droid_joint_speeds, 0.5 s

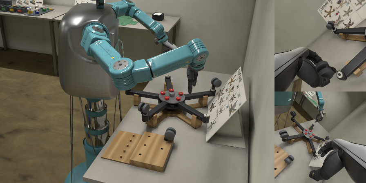R joints 72 64 -51 86 110 -87 -54, 467 -348 365, 0 0 -100, 26 97 0, 57, tips 15 11 124, 23 83 125, 7 83 125. L joints 84 77 -103 121 43 -54 61, 434 356 206, -5 6 -100, -100 -1 5, 41, tips 15 -17 124, 24 -73 126, 7 -73 125. Torso joints 387. Base. Camera 262 -1532 941, -2 89 -46, 100 3 2

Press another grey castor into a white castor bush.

[0.00, 0.00, 0.00, 0.00, 0.00, 0.00, 0.00, 0.40, 0.000, 0.000, 0.000, 0.000, 0.000, 0.000, 0.000, 0.000, 0.000, 0.00, 0.00, 0.00, 0.00, 0.00, 0.00, 0.00, 0.72, 0.000, 0.000, 0.000, 0.000, 0.000, 0.000, 0.000, 0.000, 0.000, 0.000, 0.000, 0.000, 0.013]
